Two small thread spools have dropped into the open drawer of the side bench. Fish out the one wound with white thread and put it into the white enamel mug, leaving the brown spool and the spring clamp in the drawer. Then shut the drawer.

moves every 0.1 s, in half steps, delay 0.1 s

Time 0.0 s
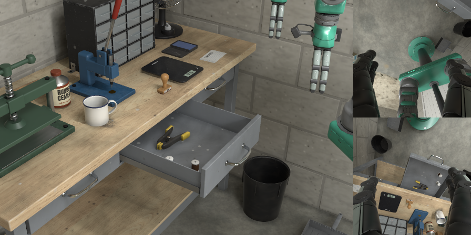C531 R587648647500600500480500402126t500425646i512574647m488574647e647572630 L596644546500600500520500598126t500575645i512426647m488426647e658574534

hold
R492506494501498502500t500506500i500494500m500494500
R478518488499494502500t500512500i500489500m500489500
R458534477499488504500t500511500i500489500m500489500
R440548468499482504500t500509499i500490499m500490499
R432560460498478507500t500507500i500489500m500489500
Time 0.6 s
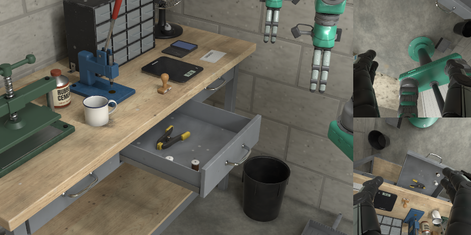C531 R581653644498600500486499401108t500437646i512562647m488562647e644573630 L596644546500600500520500598126t500575645i512426647m488426647e658574534

R427566457498476509500t500506500i500489500m500489500
R425566458498476509500t500506500i500488500m500488500
R422566456498476509500t500506500i500489500m500489500
R422566456497476509500t500507500i500489500m500489500e435532490
R422566456497476511500t500508500i500488500m500488500
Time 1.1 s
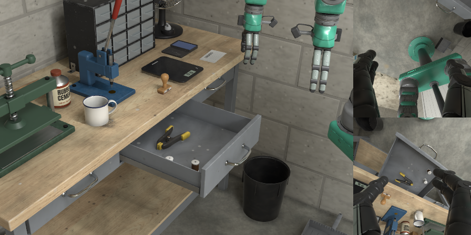C531 R561670633493600497508498400081t500447646i512545647m488545647e627580629 L596644546500600500520500598126t500575645i512426647m488426647e658574534

R423564458497476511500t500509500i500488500m500488500
R422566456498476509500t500509500i500489500m500489500
R422566456498476509500t500509500i500495500m500495500
R422566456497476511500t500509500i500496500m500496500
R423570458497476511500t500511500
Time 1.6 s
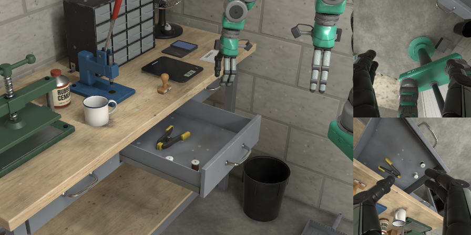C531 R540687622488599493530497405054t500460646i512531647m488531647e608589627 L596644546500600500520500598126t500575645i512426647m488426647e658574534

R426570461497476511500t500506499i500493499m500493499
R431578464498476509500t500502500i500499500m500499500
R432582468499476511500t500504499i500499499m500499499
R435586471497476511500t500503500i500502500m500502500
R440590474497476511500t500502500
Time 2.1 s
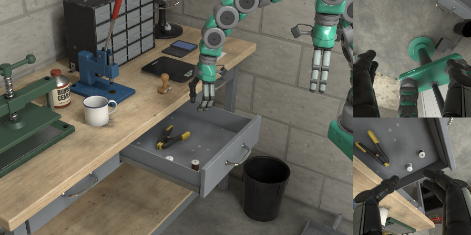C531 R521707612483598488550498413042t500469645i512527646m488527646e588603626 L596644546500600500520500598126t500575645i512426647m488426647e658574534

R444594479498480509500
R449596484498484507500
R451596489500490506500i500501500m500501500
R458594492
R469580495
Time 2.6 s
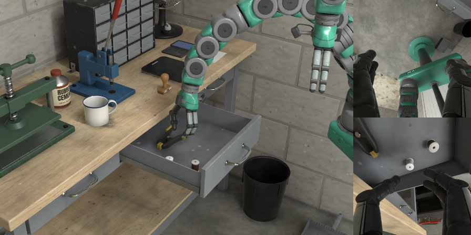C531 R507731607481597484562499421042t500470645i512529646m488529646e570622626 L596644546500600500520500598126t500575645i512426647m488426647e658574534

R478562496
R487534498
R496516499499500502500
hold
hold
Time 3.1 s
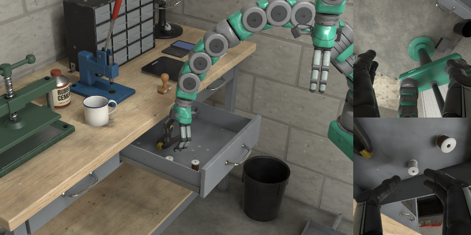C531 R502742607480597484562500421042t500470645i512529646m488529646e563633625 L596644546500600500520500598126t500575645i512426647m488426647e658574534

R502502499
R497514497
R493526492
R491536490
R488538489
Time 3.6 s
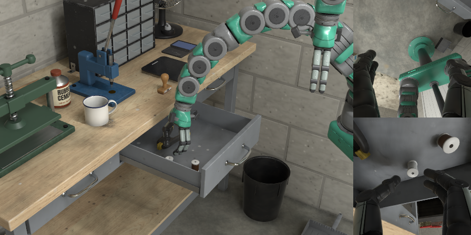C531 R502746606480597484562499421042t500470645i512529646m488529646e562635624 L596644546500600500520500598126t500575645i512426647m488426647e658574534

R486538489
R489536491
R492534494502500501500
R493530496
R495516497
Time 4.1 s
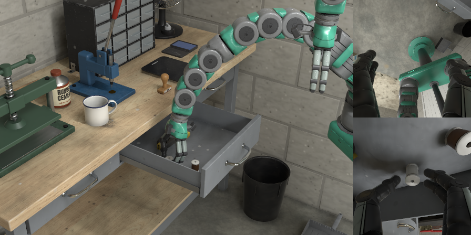C531 R499756603480597484562500422042t500470645i512529646m488529646e557643622 L596644546500600500520500598126t500575645i512426647m488426647e658574534

hold
R500498500t500503500i500498500m500498500
Rt500508500i500492500m500492500
Rt500512500i500488500m500488500
Rt500512500i500488500m500488500
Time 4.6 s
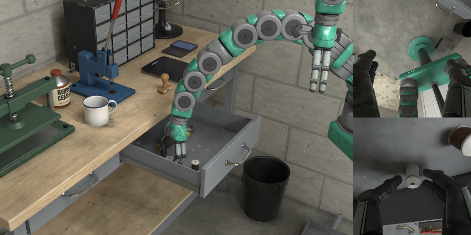C531 R499757603480597485562500421033t500475645i512525646m488525646e557645621 L596644546500600500520500598126t500575645i512426647m488426647e658574534

Rt500511500i500488500m500488500
Rt500503499i500498499m500498499
Rt500501500i500499500m500499500
Rt500501500i500499500m500499500
Rt500506498i500495499m500495499
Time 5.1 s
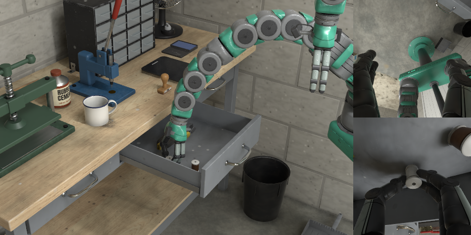C531 R499757603480597485562500421014t500485645i512515646m488515646e557645621 L596644546500600500520500598126t500575645i512426647m488426647e658574534

Rt500511496i500491497m500491497
Rt500512494i500490496m500490496
Rt500510496i500489496m500494498
Rt500510496
Ri500488496
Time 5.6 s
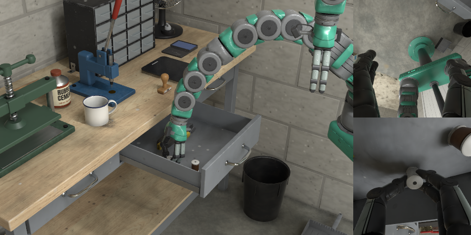C531 R499757603480597485562500421006t500489644i512514646m488509645e557645621 L596644546500600500520500598126t500575645i512426647m488426647e658574534

hold
R502498499
R505480503
R509456508
R514428513
R519408513
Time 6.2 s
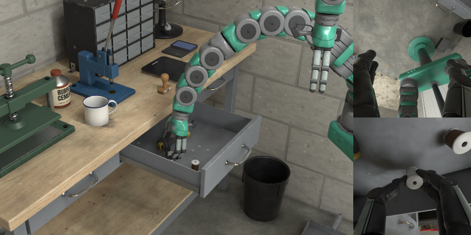C531 R500751604479597485562501421006t500489644i512514646m488509645e559641622 L596644546500600500520500598126t500575645i512426647m488426647e658574534

R516392512499502502500e546418507
R515388508497506505500
R508388500498512507500
R501386489498516509500
R492388486497518511500
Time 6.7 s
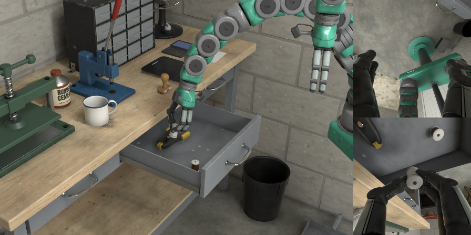C531 R503722606473595485557503418006t500489644i512514646m488509645e571620623 L596644546500600500520500598126t500575645i512426647m488426647e658574534

R481388487498518513500
R464398492498518513500
R444408502498516513500
R421434515498516513500
R405458526498518513500
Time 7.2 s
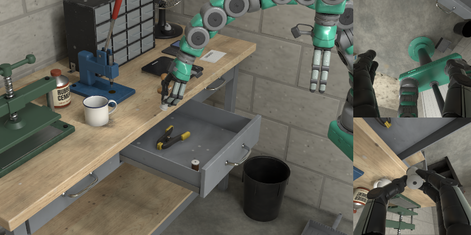C531 R493695605460591489542507410006t500489644i512514646m488509645e580607619 L596644546500600500520500598126t500575645i512426647m488426647e658574534

R395484533496518516500i500487495m500497499
R392498538497518518500
R392502538499518517500
R392504538499518517500
R396506537498518515500
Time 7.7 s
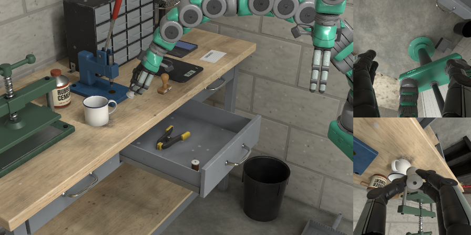C531 R466691614448585494526509404006t500489644i512514646m488509645e565616621 L596644546500600500520500598126t500575645i512426647m488426647e658574534

R403504537498516515500
R421504528
R446502520
R470502511
hold
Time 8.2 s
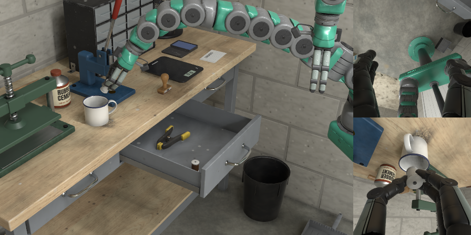C531 R445691621442582498517510402006t500489644i512514646m488509645e550633623 L596644546500600500520500598126t500575645i512426647m488426647e658574534

hold
hold
R488510501499500504500
R476520503500502506500
R470528503500502506500
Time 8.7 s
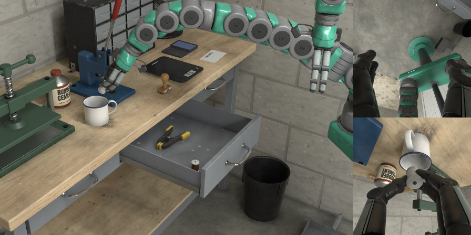C531 R443693622441580498517510402006t500489644i512514646m488509645e549635623 L596644546500600500520500598126t500575645i512426647m488426647e658574534

R469530501500500508500
R473536500500500506500
R479542500500500506500
R485540500
R492532500t500507498i500490496m500498500
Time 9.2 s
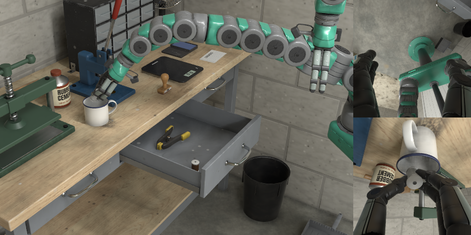C531 R436702622437577498516511402006t500489644i512514646m488509645e544644623 L596644546500600500520500598126t500575645i512426647m488426647e658574534

R496518499500500500500t500502499i500496499m500499500
R498506501t500499500i500501500m500501500
Ri500501500
Rt500499500i500502500m500502500
Rt500498500i500502500m500503500
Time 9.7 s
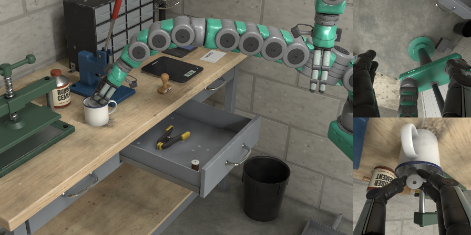C531 R435705622436577498516511402009t500487645i512516647m488510645e543647623 L596644546500600500520500598126t500575645i512426647m488426647e658574534

Rt500494500i500505500m500508500
Rt500491500i500507499m500510500
Rm500509501
Rt500495500i500503500
Rm500503501
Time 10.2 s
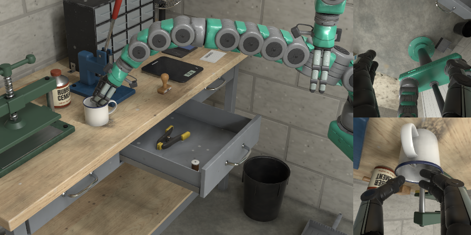C531 R435705622436577498516511402027t500478645i512522646m488521646e543647623 L596644546500600500520500598126t500575645i512426647m488426647e658574534

Rt500499501
hold
hold
hold
R506482500t500499500
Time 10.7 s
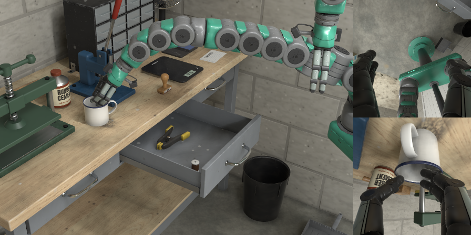C531 R435705622436577498516511402029t500477646i512523647m488522646e543647623 L596644546500600500520500598126t500575645i512426647m488426647e658574534

R515464500
R537454497
R555456494
R576472490499504496500
R590498486497508490500
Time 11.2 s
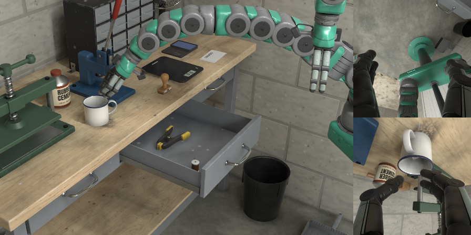C531 R444696621436577499515511402030t500476646i512523647m488522646e550635623 L596644546500600500520500598126t500575645i512426647m488426647e658574534

R599514483495510485500
R601516483495512483500
R605520481494514481500
R604518480494514481500
R603518482492514481500
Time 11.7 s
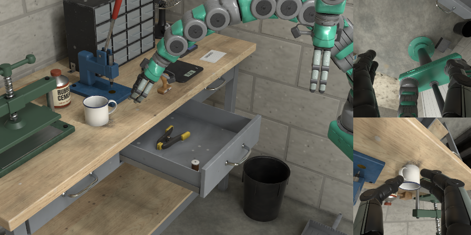C531 R471700617444583501506506400030t500476646i512523647m488522646e567618619 L596644546500600500520500598126t500575645i512426647m488426647e658574534

R603520482492514481500
R603518480494514481500
R604518480494514481500
R604520480494514481500
R603518482494514481500
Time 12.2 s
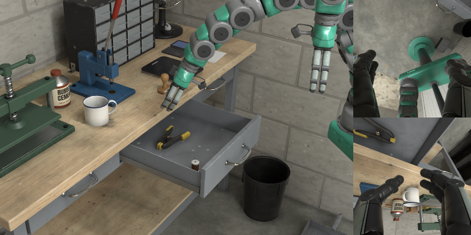C531 R499704612456590503493499400030t500476646i512523647m488522646e582609613 L596644546500600500520500598126t500575645i512426647m488426647e658574534

R605522481494514479500e545482476
R603518480494514481500
R603520482494514481500
R603520480492514481500
R603518480492514481500
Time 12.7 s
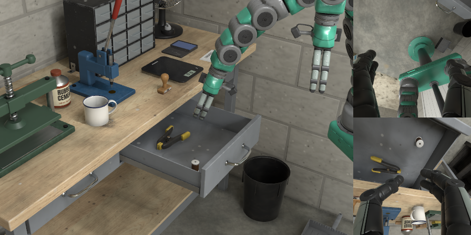C531 R527710607470595502480496402030t500476646i512523647m488522646e596604608 L596644546500600500520500598126t500575645i512426647m488426647e658574534

R603518480494514481500
R603520482494514481500
R603522482494514481500
R599530481495514483500
R595544482494514481500
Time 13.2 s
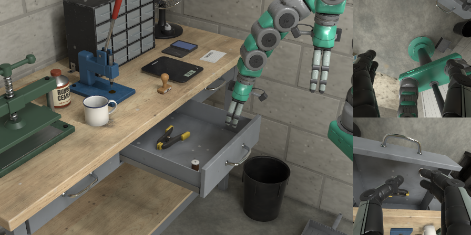C531 R555715602483599500467494406030t500476646i512523647m488522646e609601605 L596644546500600500520500598126t500575645i512426647m488426647e658574534

R583558484494510485500
R571576487495506491500
R553590490
R534598496
R516600499
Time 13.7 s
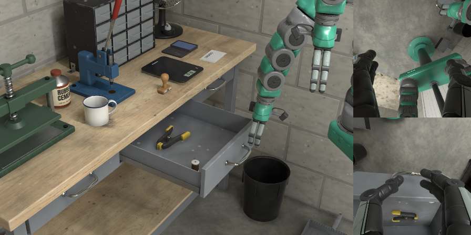C531 R574734599491600498460494408030t500476646i512523647m488522646e610607604 L596644546500600500520500598126t500575645i512426647m488426647e658574534

R507600502
R501584502
R498560501500500500500
R496534501
hold
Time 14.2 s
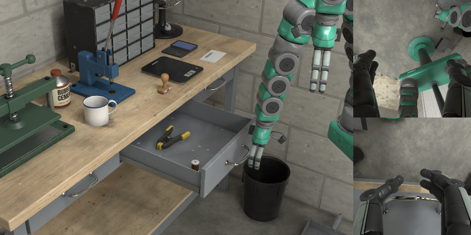C531 R575756599492600498460495408030t500476646i512523647m488522646e596624603 L596644546500600500520500598126t500575645i512426647m488426647e658574534

hold
R498500501
R489500505
R479500513
R470502519
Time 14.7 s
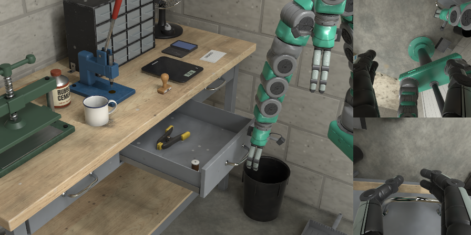C531 R573756600492600497460494408030t500476646i512523647m488522646e594625604 L596644546500600500520500598126t500575645i512426647m488426647e658574534

R466502525
R455502532504502505500
R439502539505500511500
R426502547506500515500
R415502552508500519500
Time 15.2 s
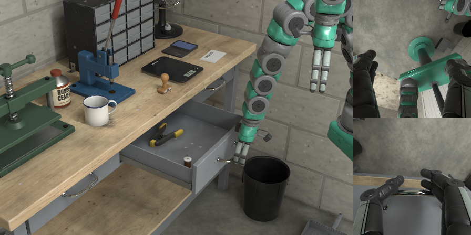C531 R562757608488599500460495408030t500476646i512523647m488524647e589627608 L596644546500600500520500598126t500575645i512426647m488426647e658574534

R412502555508500521500
R413504557508500521500
R415504557509502522500
R413502557509502522500
R413502557510500520500m500499500
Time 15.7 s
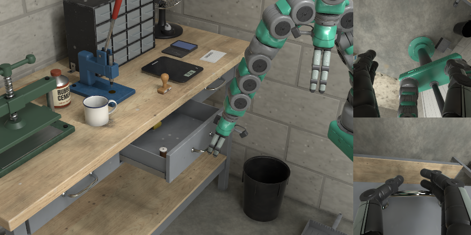C531 R539758623471595507461495408030t500476646i512523647m488524647e581632614 L596644546500600500520500598126t500575645i512426647m488426647e658574534

R412502555510500520500
R414502555509502522500
R416502554509502522500
R416502554508502521500
R420504553508502519500m500499500
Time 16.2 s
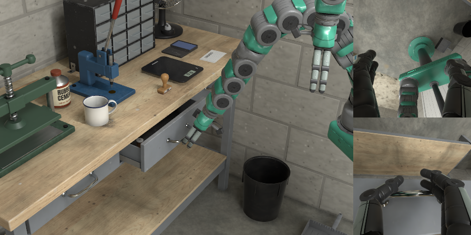C531 R516759638455588514461495408030t500476646i512523647m488523647e573639618 L596644546500600500520500598126t500575645i512426647m488426647e658574534

R430504546506502513500
R442500538502500508500
R456500528
R471500521
R484500511
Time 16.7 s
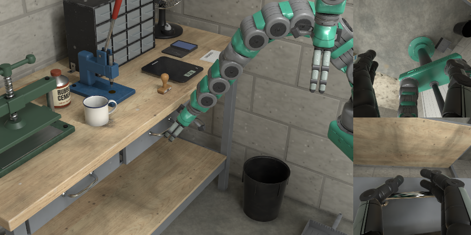C531 R500759649449584517462495408030t500476646i512523647m488523647e566646625 L596644546500600500520500598126t500575645i512426647m488426647e658574534

hold
hold
hold
R512500490m500501500
R528498481t500498500i500503500m500503500
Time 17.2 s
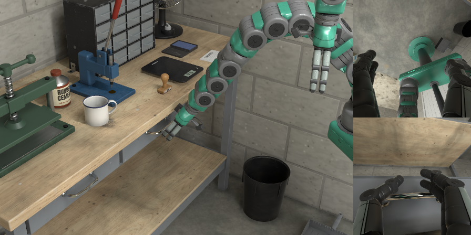C531 R499759650448584517461495408030t500476646i512523647m488523647e565646627 L596644546500600500520500598126t500575645i512426647m488426647e658574534

R545492470t500492500i500508500m500508500
R558484462t500487500i500513500m500513500
R563470460t500484500i500516500m500517500e544460460
R561454459t500482500i500518500m500518500e551450462
R558452462t500482500i500519500m500519500e554448463
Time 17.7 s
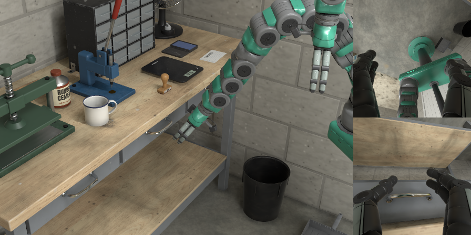C531 R512754641448583517462495408060t500461646i512537647m488538647e572640618 L596644546500600500520500598126t500575645i512426647m488426647e658574534

R549450467t500482500i500519500m500519500e551452466
R539462476t500481499i500518499m500518499e541462475
R525474484t500482499i500518499m500517499e527474484
R510486491t500484499i500516499m500515499e514486492
R503496497i500510500m500510500e503496497
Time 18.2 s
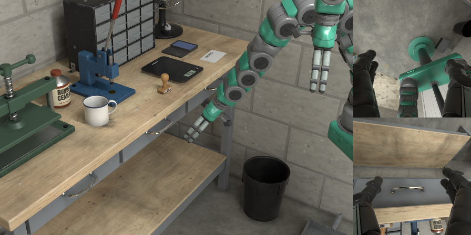C531 R523744634448584517462495408117t500432645i512567647m488566647e584630611 L596644546500600500520500598126t500575645i512426647m488426647e658574534

Rt500496500m500505500
R500500500t500499500
hold
hold
hold
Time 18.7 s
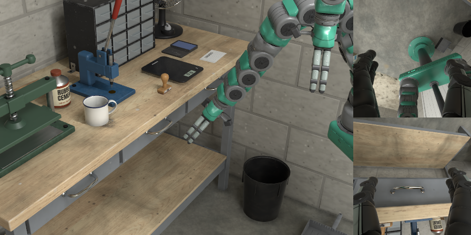C531 R523744634448584517462495408126t500425645i512574647m488574646e585629610 L596644546500600500520500598126t500575645i512426647m488426647e658574534

hold
hold
hold
hold
hold
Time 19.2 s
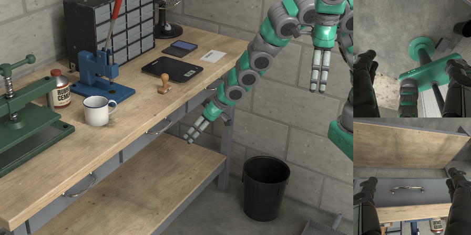C531 R523744634448584517461495408126t500425645i512574647m488574646e585629610 L596644546500600500520500598126t500575645i512426647m488426647e658574534

done
